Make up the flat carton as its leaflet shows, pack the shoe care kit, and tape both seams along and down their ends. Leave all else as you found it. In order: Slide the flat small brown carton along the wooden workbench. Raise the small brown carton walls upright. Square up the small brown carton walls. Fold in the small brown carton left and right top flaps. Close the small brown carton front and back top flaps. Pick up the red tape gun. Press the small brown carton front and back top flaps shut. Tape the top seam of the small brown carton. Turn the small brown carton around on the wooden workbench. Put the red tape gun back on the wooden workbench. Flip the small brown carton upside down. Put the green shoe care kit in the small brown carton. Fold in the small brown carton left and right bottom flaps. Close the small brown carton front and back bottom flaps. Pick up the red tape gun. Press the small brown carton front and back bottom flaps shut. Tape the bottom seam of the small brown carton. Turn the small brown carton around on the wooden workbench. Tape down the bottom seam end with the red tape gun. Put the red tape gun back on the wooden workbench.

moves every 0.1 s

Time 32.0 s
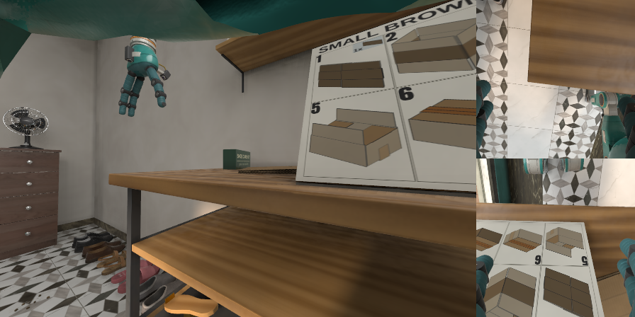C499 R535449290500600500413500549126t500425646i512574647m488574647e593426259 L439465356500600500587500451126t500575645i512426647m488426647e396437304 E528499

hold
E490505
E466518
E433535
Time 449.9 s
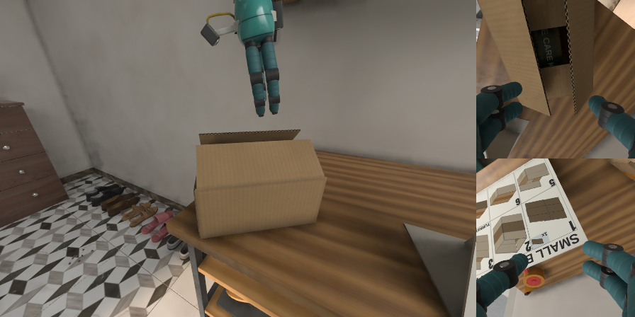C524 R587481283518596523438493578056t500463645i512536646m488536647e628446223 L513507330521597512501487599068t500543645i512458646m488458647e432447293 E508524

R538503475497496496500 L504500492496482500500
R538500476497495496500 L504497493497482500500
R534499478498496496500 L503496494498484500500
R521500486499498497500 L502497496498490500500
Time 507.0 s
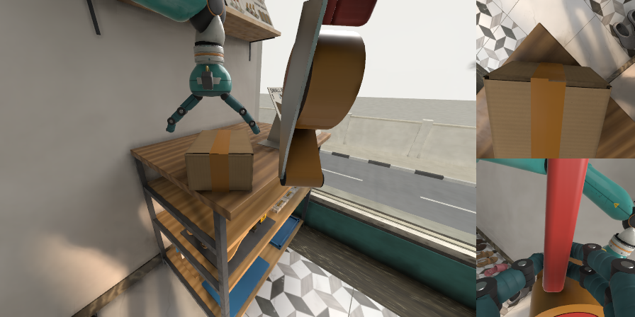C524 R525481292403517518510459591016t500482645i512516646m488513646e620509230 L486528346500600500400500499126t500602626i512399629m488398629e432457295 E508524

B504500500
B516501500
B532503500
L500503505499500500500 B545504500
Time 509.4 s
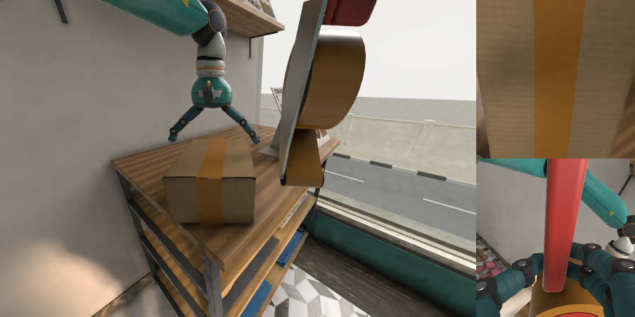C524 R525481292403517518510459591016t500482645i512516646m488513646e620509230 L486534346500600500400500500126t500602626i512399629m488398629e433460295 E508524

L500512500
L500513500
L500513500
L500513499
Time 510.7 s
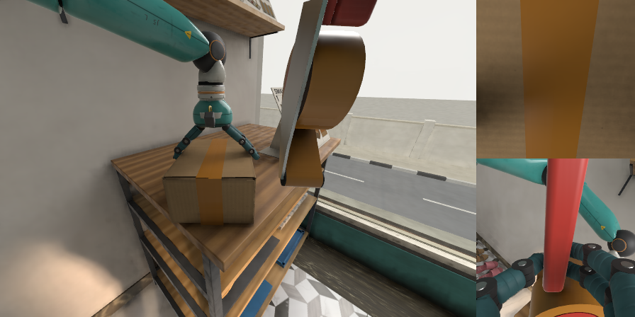C524 R525481292403517518510459591016t500482645i512516646m488513646e620509230 L486544346501600500400501500126t500598630i512396628m488398628e434466296 E508524

Lt500494505i500502501
Lt500498501i500505504m500505504
hold
hold
hold
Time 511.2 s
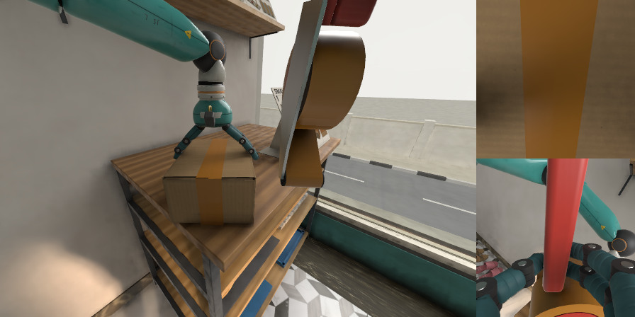C524 R525481292403517518510459591016t500482645i512516646m488513646e620509230 L486544346501600500400501500126t500596631i512398629m488398629e434466296 E508524

L501500500500506501500
L501500500500512501500
L501501500500516500500
L500501501500519500500
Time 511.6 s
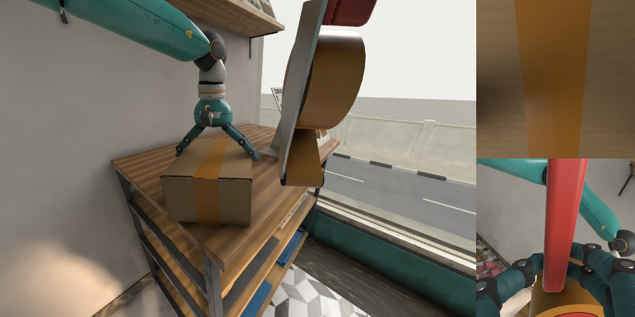C524 R525481292403517518510459591016t500482645i512516646m488513646e620509230 L486544346501600500401501514126t500597630i512398629m488399630e434466296 E508524

L500501501500520501500
L502501501500520501500
L501501501500521500500
L500501501500521500500
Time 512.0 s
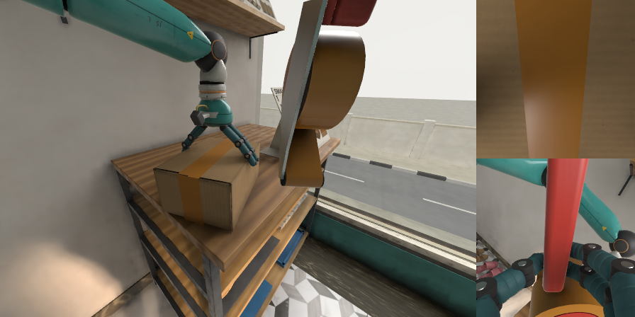C524 R525481292403517518510459591016t500482645i512516646m488513646e620509230 L487544346501600500409501541126t500597630i512398629m488399630e434467296 E508524

L500501501501521500500
L501501501501521500500
L501501500500521501500
L501501500500521501500
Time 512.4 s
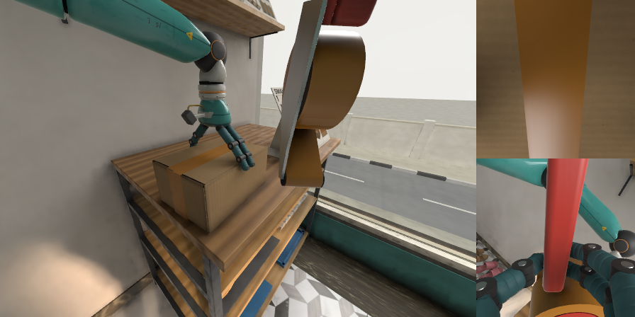C524 R525481292403517518509459591016t500482645i512516646m488513646e620509230 L487544347500600500425500566126t500597630i512398629m488399630e434468296 E508524

L502501501500521500500
L501501501500521500500
L501502501500521500500i500503502m500502502
L501502501501521500500
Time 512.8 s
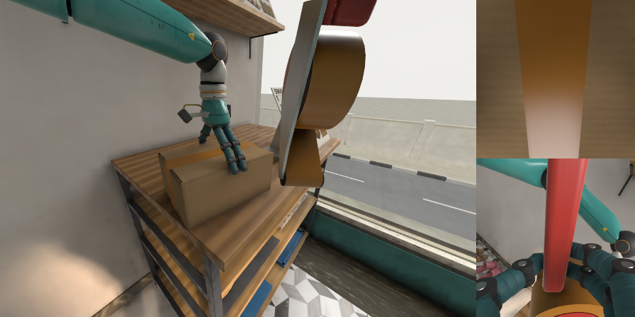C524 R525481292403517518510459591016t500482645i512516646m488513646e620509230 L487544347501600499447501585126t500597630i512398629m488399630e435469296 E508524

L502501500501521501500
L501501500500521501500
L501501501500521500500
L501501501500521500500
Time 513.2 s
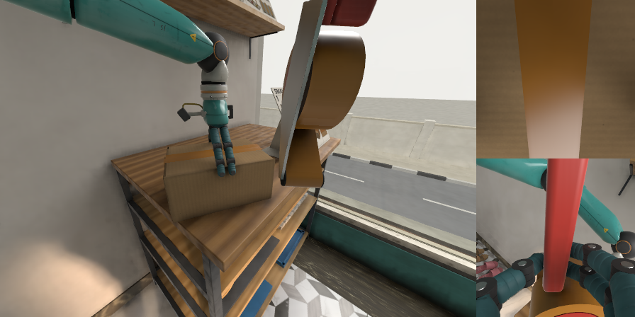C524 R525481292403517518510459591016t500482645i512516646m488513646e620509230 L488544347500600499474501597126t500597630i512399629m488399630e435469296 E508524

L501502501501521500500
L501502501501521500500
L501501501500521500500
L501501501500521500500
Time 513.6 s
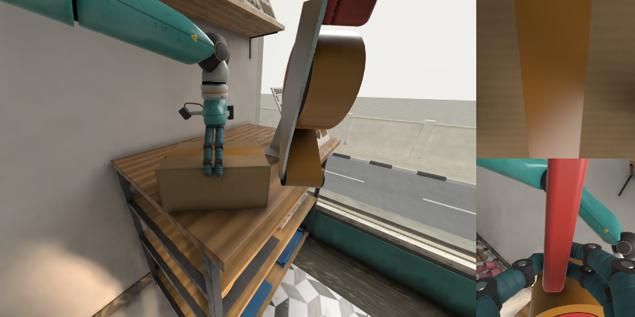C524 R525481292403517518509459591016t500482645i512516646m488513646e620509230 L488544348500600499504501600126t500597630i512399629m488399630e436470296 E508524

L501501501501521500500
L501501501501521500500
L501501502500522500500
L502501502500522500500
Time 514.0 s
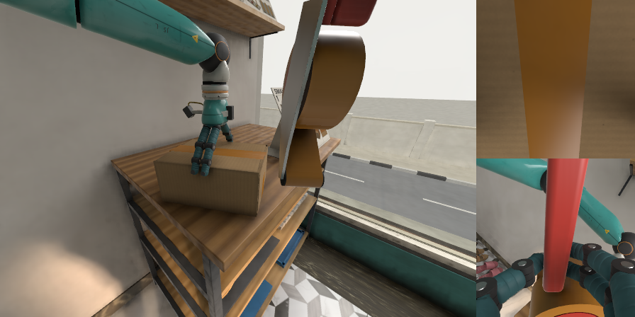C524 R525481292403517518510459591016t500482645i512516646m488513646e620509230 L488544348500600499533501594126t500597630i512399629m488399630e437471296 E508524

L502501501501521500500
L501501501501521500500
L500501501500521500500
L500501501500521500500
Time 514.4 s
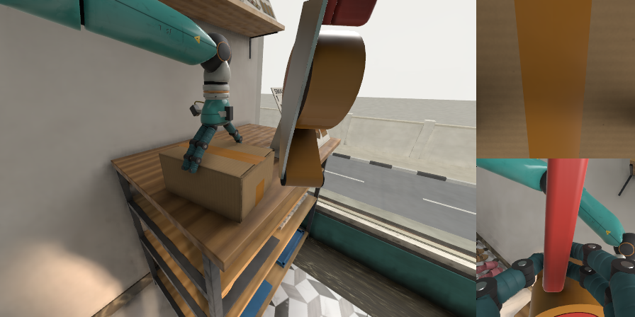C524 R525481292403517518509459591016t500482645i512516646m488513646e620509230 L488544349500600499559501580126t500597630i512399629m488399630e438471296 E508524

L501501501501521499500
L501501500500521499500
L501502500500521500500
L502502501501521500500
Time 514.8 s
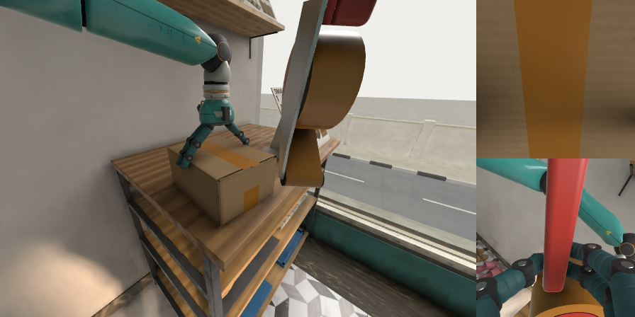C524 R525481292403517518509459591016t500482645i512516646m488513646e620509230 L489544349500600499580501559126t500597630i512399629m488399630e438472296 E508524

L502502501501521500500
L501502501500521499500
L501502501500521499500t500496503i500501501
L501502501500521500500
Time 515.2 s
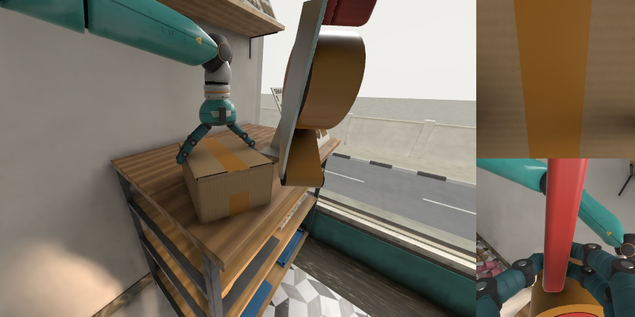C524 R525481292403517518510459591016t500482645i512516646m488513646e620509230 L489544349500600500594500534126t500597630i512398629m488399630e438472296 E508524

L502501501500520500500
L501501501500520499500
L500502501500519499500
L500501502500517500500
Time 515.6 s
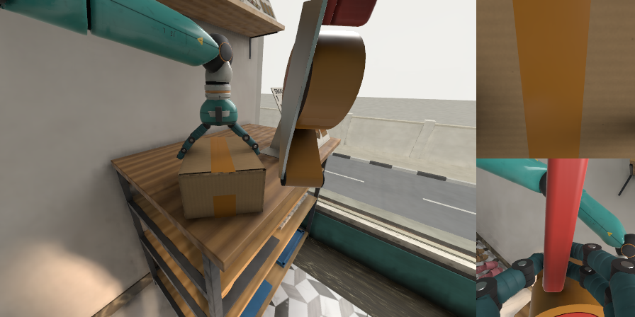C524 R525481292403517518510459591016t500482645i512516646m488513646e620509230 L489544350500600500600500506126t500597630i512398628m488398629e439473296 E508524

L501501501500511500500i500503503
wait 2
Lt500497502i500503502m500502501
Lt500499501i500501501m500501501
Lt500501499i500500499m500499500
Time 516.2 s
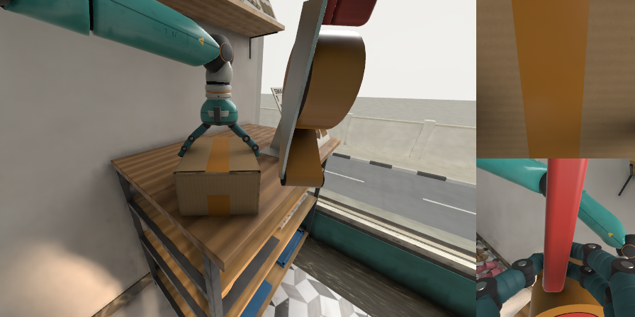C524 R525481292403517518509459591016t500482645i512516646m488513646e620509230 L489544350499600500600501498126t500597630i512397628m488398629e440473296 E508524

Lt500502498i500500501m500500501
Lt500502498i500500501m500501501
Li500501501m500502501
L500499500
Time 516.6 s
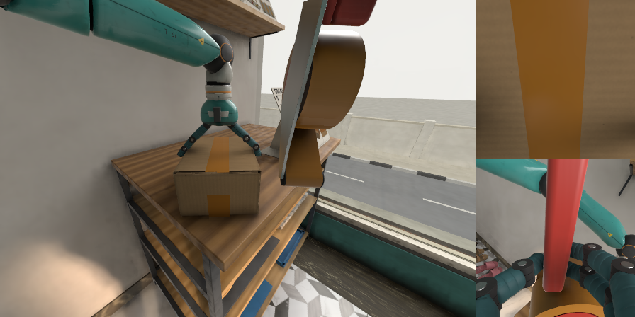C524 R525481292403517518509459591016t500482645i512516646m488513646e620509230 L489544350499600500600501497126t500599628i512395627m488397629e440473296 E508524

L501492500m500502501
L501481500i500502501
L500470500t500503498
L499465500m500499500
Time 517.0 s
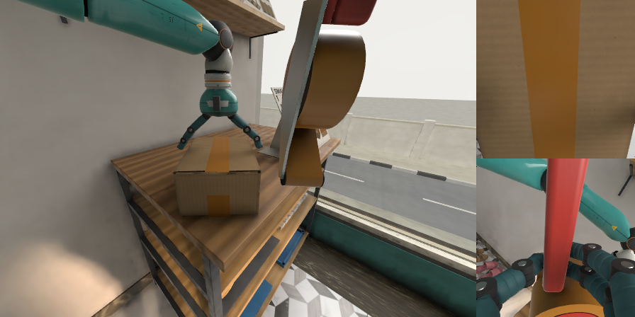C524 R525481292403517518509459591016t500482645i512516646m488513646e620509230 L489537350500600500600500497126t500600628i512398629m488399630e439469296 E508524

L499477500t500502498m500499499
L500492500i500499499m500499499
hold
hold
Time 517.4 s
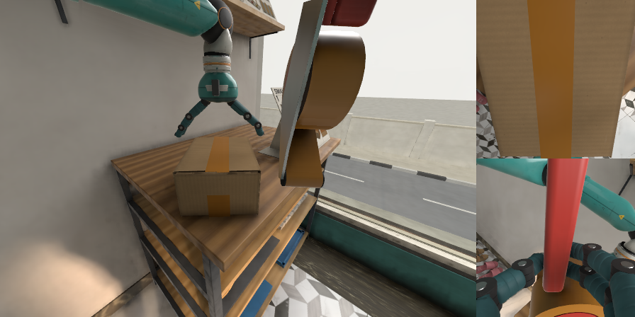C524 R525481292403517518510459591016t500482645i512516646m488513646e620509230 L489531350500600500600500497126t500602626i512399629m488398629e438466296 E508524

L496499501499493499500t500496504i500505503m500505503
L493499502497486498500t500488510i500513508m500513508
L491500503496483497500t500488510i500513508m500513508
L492500503496483497500t500488509i500512508m500512508
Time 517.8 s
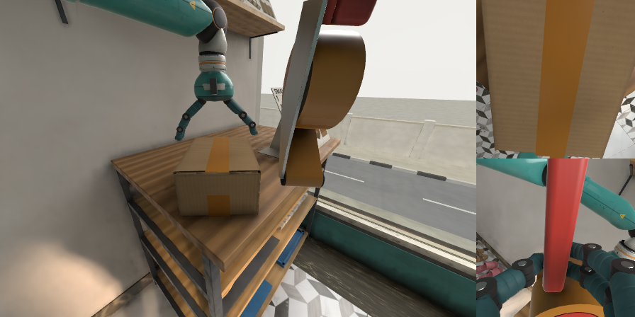C524 R525481292403517518509459591016t500482645i512516646m488513646e620509230 L487531351503600496599498514126t500592634i512409636m488408635e437466296 E508524

L491499503497483498500t500489508i500512508m500511508
L491499503497483498500t500489508i500512508m500512508
L491499502497483497500t500489507i500512507m500513507
L491499502497483497500t500489504i500512504m500514504
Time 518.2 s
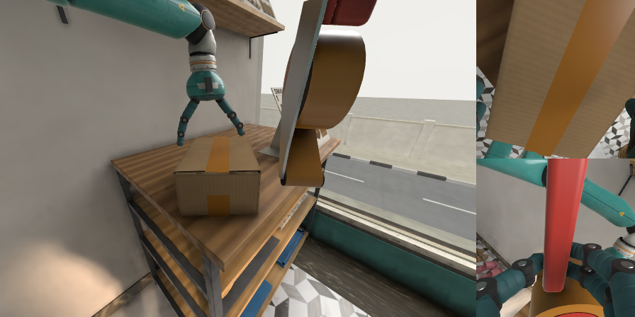C524 R525481292403517518510459591016t500482645i512516646m488513646e620509230 L483530352508599493592495539126t500579643i512423645m488422644e435467296 E508524

L491500502496483498500t500490502i500513502m500512502
L492500502496483498500i500512501m500511501
L492499502496483497500i500511500m500512500
L492498502497483497500t500497500i500511500m500512500
